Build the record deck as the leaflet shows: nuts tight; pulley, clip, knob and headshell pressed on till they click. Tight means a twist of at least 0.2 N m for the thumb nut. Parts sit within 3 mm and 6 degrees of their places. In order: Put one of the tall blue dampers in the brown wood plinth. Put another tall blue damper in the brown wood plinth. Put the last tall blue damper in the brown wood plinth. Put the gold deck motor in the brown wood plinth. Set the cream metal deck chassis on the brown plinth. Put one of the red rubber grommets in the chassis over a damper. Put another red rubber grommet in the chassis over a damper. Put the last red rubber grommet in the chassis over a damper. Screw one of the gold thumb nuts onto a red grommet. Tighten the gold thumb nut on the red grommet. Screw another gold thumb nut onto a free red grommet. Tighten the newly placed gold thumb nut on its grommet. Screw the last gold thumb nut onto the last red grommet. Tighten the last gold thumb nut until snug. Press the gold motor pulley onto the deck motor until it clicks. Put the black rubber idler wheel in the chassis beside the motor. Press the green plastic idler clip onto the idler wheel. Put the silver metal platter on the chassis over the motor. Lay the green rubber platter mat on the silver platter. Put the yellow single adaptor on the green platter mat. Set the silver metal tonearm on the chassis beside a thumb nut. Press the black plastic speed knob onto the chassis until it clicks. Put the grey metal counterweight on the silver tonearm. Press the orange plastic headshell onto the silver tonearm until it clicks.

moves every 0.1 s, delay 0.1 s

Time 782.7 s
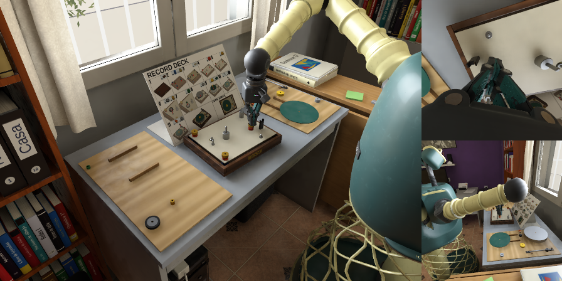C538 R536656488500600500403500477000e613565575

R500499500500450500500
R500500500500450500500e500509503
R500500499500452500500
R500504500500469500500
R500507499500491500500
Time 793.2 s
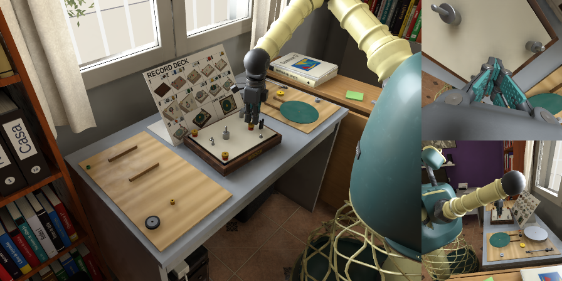C538 R536656488500600500524500597000e612558572

R500500500500450500500e500509504
R500500500500450500500e500511505
R500501500500450500500
R500500500500450500500e500509504
R500500499500450500500
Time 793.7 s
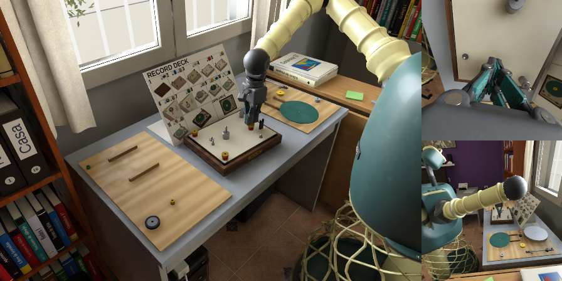C538 R536656488500600500441500581000e612562574

R500500499500450500500e501508504
R500500500500450500500
R500500500500450500500e501509504
R500499500500450501500
R500500500500450500500e501509504
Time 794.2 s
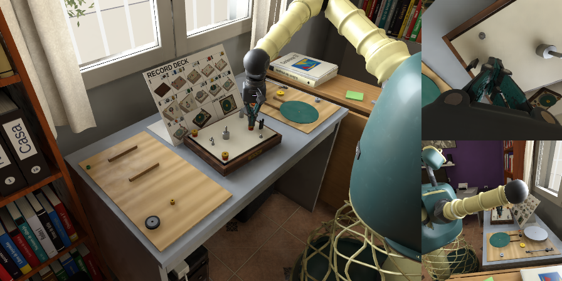C538 R536656488500600500400500497000e612567575

R500500499500450500500
R500501500500450500500e500507502
R500500500500450500500
R500500499500451500500e500508503
R500504499500467500500
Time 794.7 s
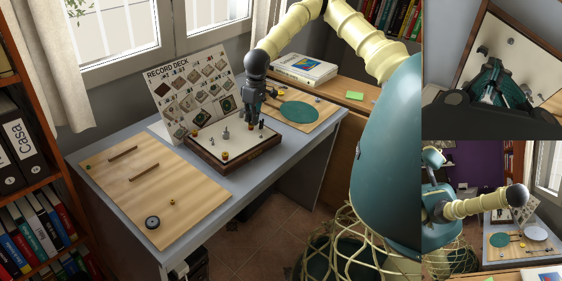C538 R536656488500600500445500416000e613571577

R500508500500489500500
R500505500500515500500
R500503499500538500500e500495499
R500503499500549500500e500495499
R500503499500551500500
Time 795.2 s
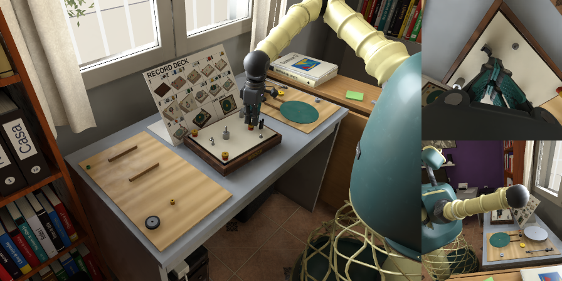C538 R536658488500600500447500415000e612572577

R500503499500551500500e499496498
R500503500500551500500
R500503500500551500500e499496498
R500503500500551500500
R499503500500552500500e499494498
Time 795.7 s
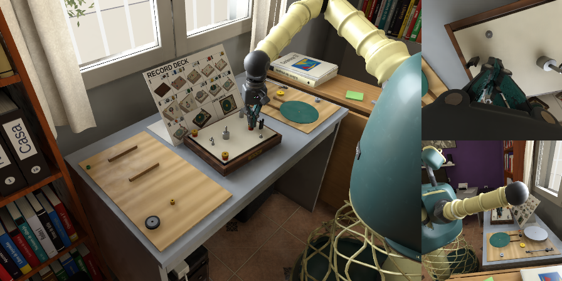C538 R536658488500600500400500505000e612567575

R499502500500552500500
R499502500500551500500e499494497
R500502499500551500500
R500502499500551500500e498494497
R500502499500551500500
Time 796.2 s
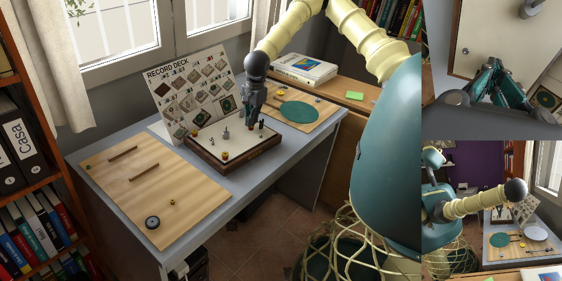C538 R536658488500600500440500580000e612564574

R499502499500551500500e499493497
R499502499500551500500
R499502499500551500500e498492496
R499502499500551500500
R500502500500551500500e499492496
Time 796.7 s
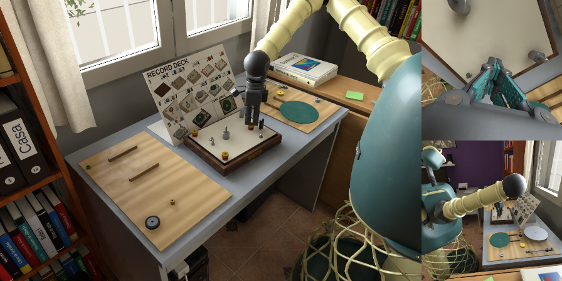C538 R536658488500600500540500592000e612558572

R500502500500551500500
R500502500500551500500e499491495
R500502500500551500500e499492496
R500502500500552500500e499491495
R500502500500552500500
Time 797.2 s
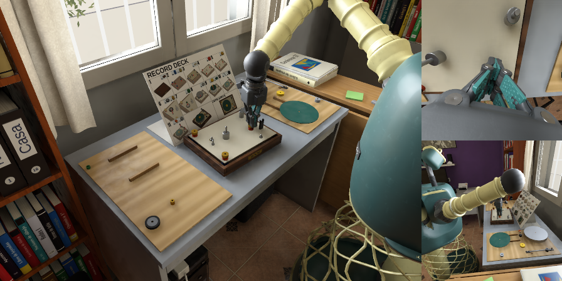C538 R536658488500600500596500529000e611554570

R500502500500551500500e498489493
R500500500500537500500
R500496500500517500500
R500495500
R500496499
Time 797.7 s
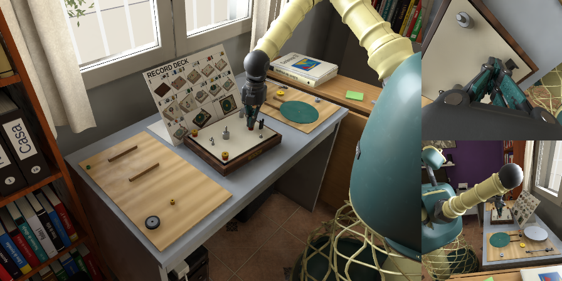C538 R536657488500600500591500458000e612549567

hold
hold
R500500500500496500500
R500500500500479500500e501508504
R500500500500460500500
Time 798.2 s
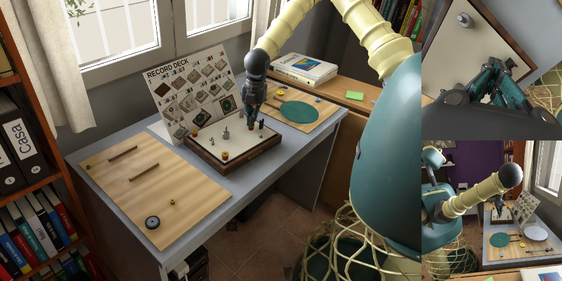C538 R536656488500600500592500460000e612548567

R500500500500451500500e500513507
R500500499500450500500
R500500500500450500500e500512506
R500500499500450500500e500513506
R500500500500450500500
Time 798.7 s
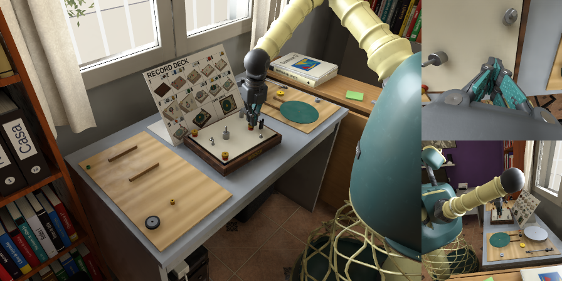C538 R536656488500600500585500553000e612556571

R500500500500450500500e500510504
R500500499500450500500e500512505
R499500499500450500500
R499500500500450500500e500509504
R500500499500450500500
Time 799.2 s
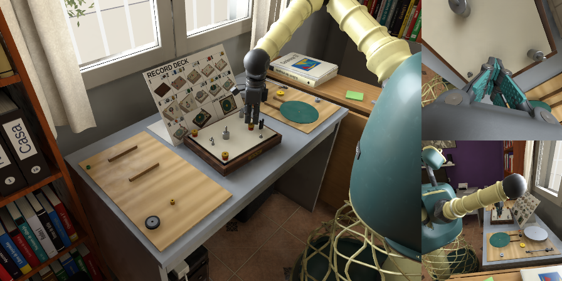C538 R536656488500600500504500600000e612561573

R501500500500450500500e500510504
R501500500500450500500
R500500500500450500500e501509504
R500499499500450501500
R500500499500450500500e500508503
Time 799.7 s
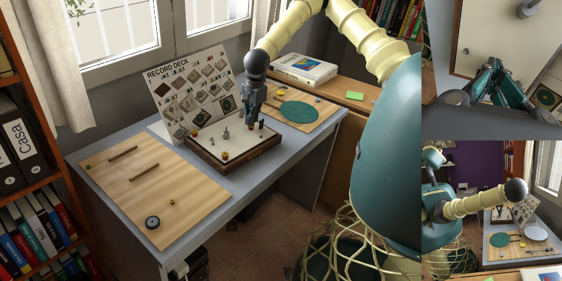C538 R536656488500600500420500560000e613566575

R500499500500450500500
R500500500500450500500e500508503
R500500500500450500500
R500501500500450500500e500508503
R499500500500450500500
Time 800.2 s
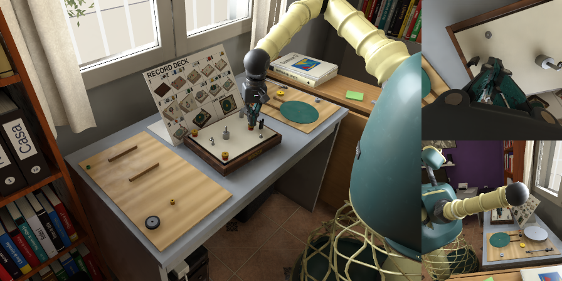C538 R536656488500600500405500469000e612570576

R500500500500450500500e500507502
R500500499500450500500
R500500499500451500500e499508502
R500503499500467500500
R501507500500489500500
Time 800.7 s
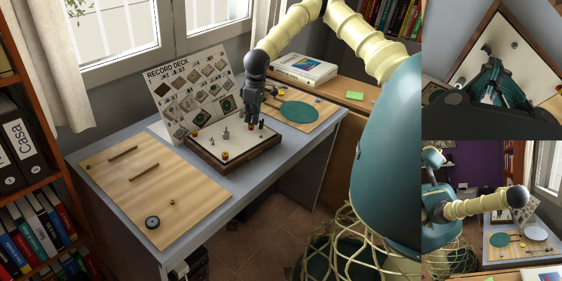C538 R536656488500600500462500408000e612573577

R500506500500515500500
R500502499500538500500e500496499
R500502499500549500500
R500503499500551500500e500495499
R500503499500551500500
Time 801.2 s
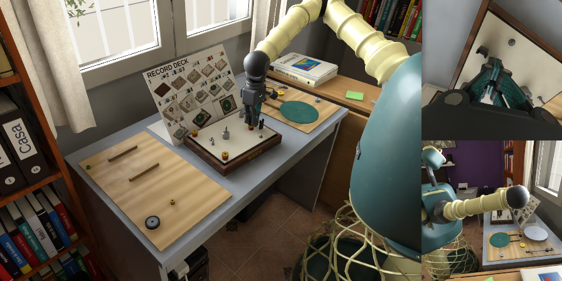C538 R536658488500600500432500427000e612572577

R499503499500551500500e498496498
R499502499500551500500
R499502499500551500500e499496498
R499502500500552500500
R500502500500552500500e499496498
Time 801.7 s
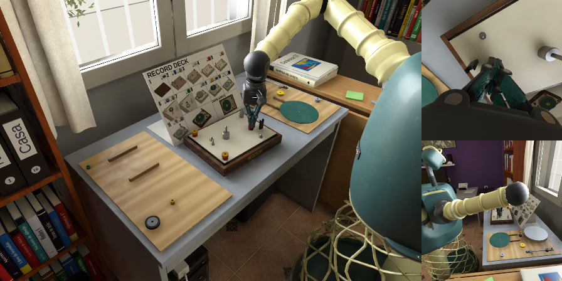C538 R536658488500600500401500514000e612569576

R500503500500551500500
R500503500500551500500e499493497
R500503499500551500500
R500503499500551500500e499495498
R500503499500551500500
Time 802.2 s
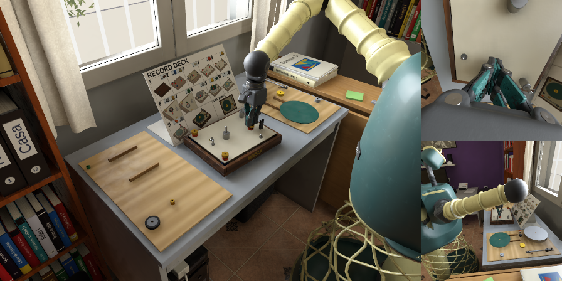C538 R536658488500600500465500594000e612564574

R500503500500551500500e499493497
R500503500500551500500
R500503500500551500500e499493497
R500503500500551500500
R500503499500551500500e498493496
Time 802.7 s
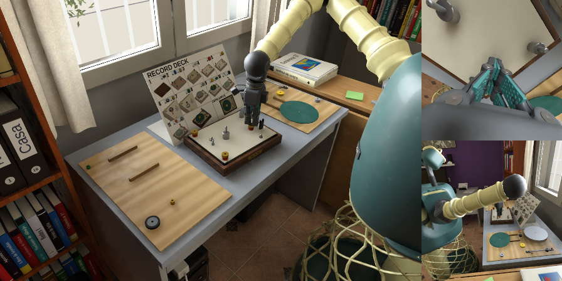C538 R536658488500600500549500587000e612561573

R500502499500551500500
R500502499500551500500e499492496
R500502499500551500500
R499502500500551500500e499490496
R499502500500551500500
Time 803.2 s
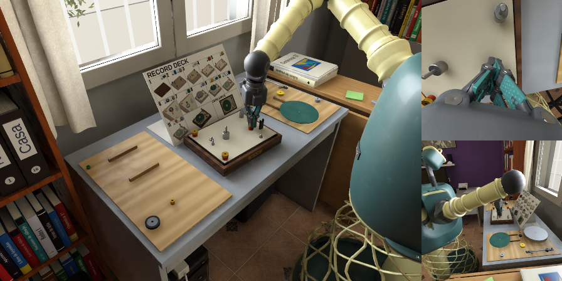C538 R536658488500600500600500500000e611554570

R499499500500538500500e500492496
R499496500500517500500
R500495500
hold
R500499499
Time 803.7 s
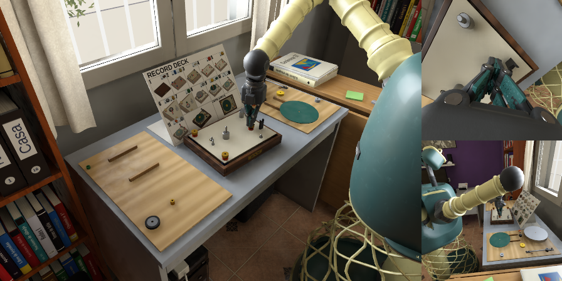C538 R536657488500600500591500458000e612552569

hold
hold
R500499500500487500500
R500500500500466500500e500508504
R500500500500454500500e500512506
